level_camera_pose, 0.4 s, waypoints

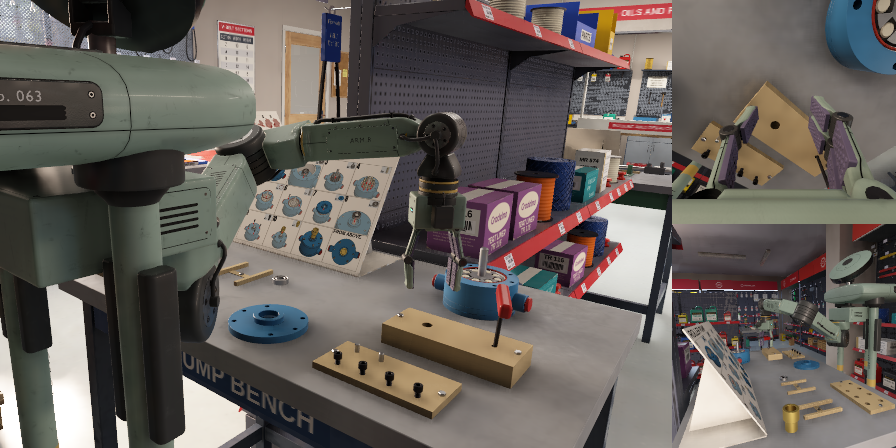R 175 299 855, 1 100 1, 100 -1 8, 64. Base. Camera 399, 1 24 97, 100 -3 0
R544575464501600501600499508064 B500500500

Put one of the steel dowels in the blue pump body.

R527576451500600500600500508039
